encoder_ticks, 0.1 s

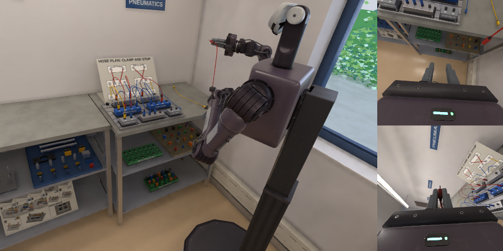R joints 11 39 42 134 -67 -20 -29, 511 -332 1355, 97 25 -1, 7 -30 -95, 11. L joints 22 -4 -59 107 -51 -101 95, 379 -145 1002, 56 -14 -82, -25 -97 -1, 30. Torso joints 812. Base. Camera -125 912 1612, 43 -75 -51, -82 -56 14
2171,2487,2522,3568,1288,1820,1718,11,2298,2005,1372,3263,1473,902,3132,30,812,0,0,2048

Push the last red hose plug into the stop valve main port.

2171,2487,2521,3566,1288,1820,1717,0,2298,2005,1373,3262,1473,902,3132,30,812,42,-13,2048
